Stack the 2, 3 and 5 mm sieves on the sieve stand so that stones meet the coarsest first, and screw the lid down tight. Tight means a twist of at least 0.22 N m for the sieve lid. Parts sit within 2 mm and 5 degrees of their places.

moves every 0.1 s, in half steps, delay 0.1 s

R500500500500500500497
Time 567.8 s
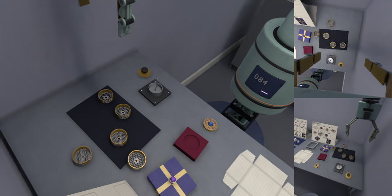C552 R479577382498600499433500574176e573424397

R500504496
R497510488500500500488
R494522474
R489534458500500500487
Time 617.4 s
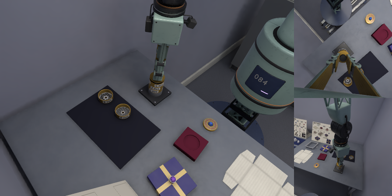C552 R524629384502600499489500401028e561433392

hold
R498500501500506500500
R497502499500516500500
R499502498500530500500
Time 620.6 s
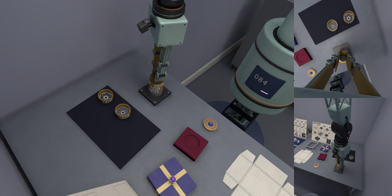C552 R524630385498600500484499599028e560434392

R499502498500560500500
R499502498500558500500
R499502498501558502500
R499502498501558502500
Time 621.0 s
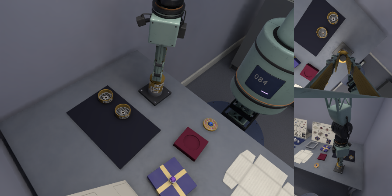C552 R524630385499600501527499596028e560434392

R499502498500558500500
R499502498497558499500
R499502498498560501500
R499502498501560502500
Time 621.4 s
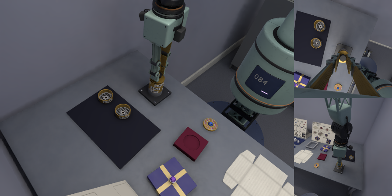C552 R525630385499600501569500573028e560434392

R499502498500558500500
R499502498497558499500
R499502498498558501500
R499502498501558502500
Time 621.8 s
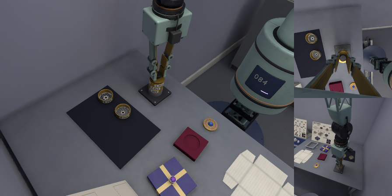C552 R525630385500600501593499538028e560434392

R499502498500558500500
R499502498497560499500
R499502498498560501500
R497502499501558502500
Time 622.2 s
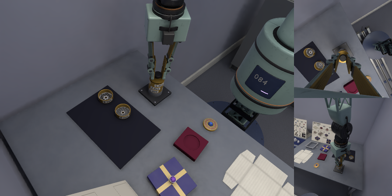C552 R525630385501600502600499495028e560434392

R499504498500558500500
R499502498500558500500
R499502498498558501500
R499502498498558501500
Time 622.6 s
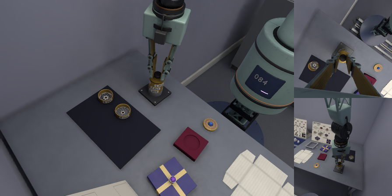C552 R525630384501600502591499459028e560434392

R497502499498560501500
R497502499500558500500
R497502499500554500500
R499502498500544500500
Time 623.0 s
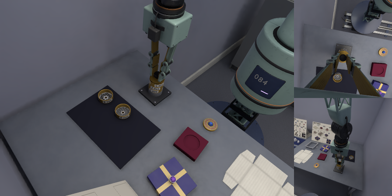C552 R524630384502600501563499422028e560434392

R499502498500534500500
R497502499500518500500
hold
hold
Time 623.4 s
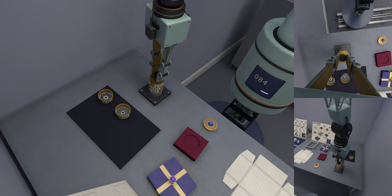C552 R524630384502600501546499411028e560434392

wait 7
R500500500500500500516
hold
hold
hold
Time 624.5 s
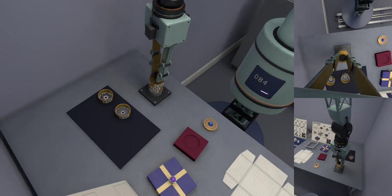C552 R524630384503600501546499411044e560434392

hold
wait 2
R500500500500486500500
R500500500500460500500
R500500500500438500500
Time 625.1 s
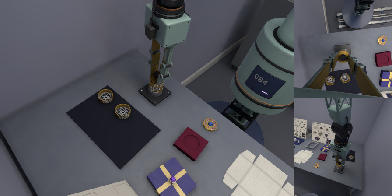C552 R524630384502600501552499414045e560434392

R500500500500428500500
R500500500500426500500
R500500500500428500500
R500500500500428500500
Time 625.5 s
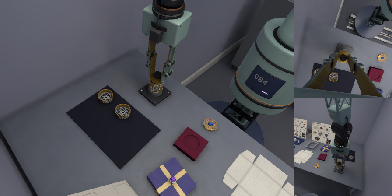C552 R524630384502600502584499446045e560434392

R500500500500428500500
R500500500500428500500
R500500500500428500500
R500500500500428500500
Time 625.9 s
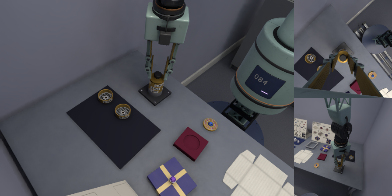C552 R525630385500600502600499502045e560434392

R500500500500428500500
R500500500500428500500
R500500500500428500500
R500500500500430500500
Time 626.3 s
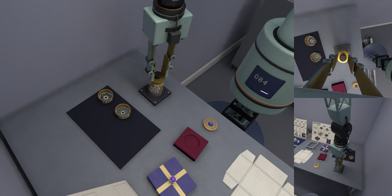C552 R525630385499600502585500552045e560434392

R500500500500430500500
R501500502500428500500
R501500502500428500500
R500500500500428500500
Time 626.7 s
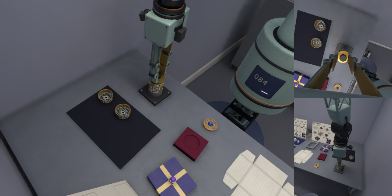C552 R525630385498600501548500588045e560434392

R500500500500428500500
R500500500500428500500
R500500500500428500500
R501500497500428500500
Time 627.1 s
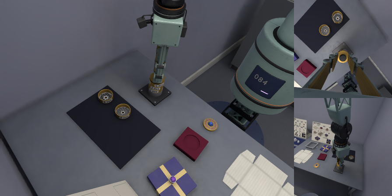C552 R524630386498600500497500600045e560434392

R502500499500428500500
R500500500500448500500
R498500501500476500500
hold
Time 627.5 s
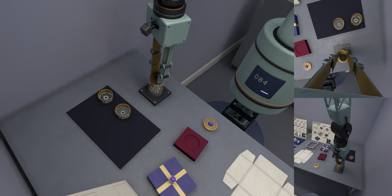C552 R524630385498600499457500590045e560434392

hold
R501500502
hold
hold
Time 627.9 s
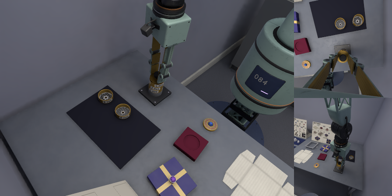C552 R524630386498600499454500589045e560434392

R500500500500500500460
R500500500500500500460
R500500500500500500460
R500500500500500500467
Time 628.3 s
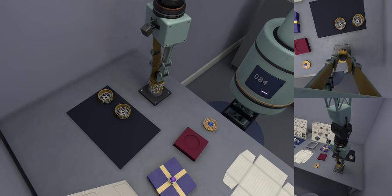C552 R524630386498600499454500589029e560434392

hold
hold
R500500500
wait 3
R500500500501502502500
R500500500500514500500
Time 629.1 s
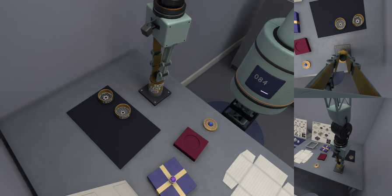C552 R524630386498600499455500589028e560434392

R500500500500526500500
R500500500500532500500
R500500500500532500500
R500500500500532500500
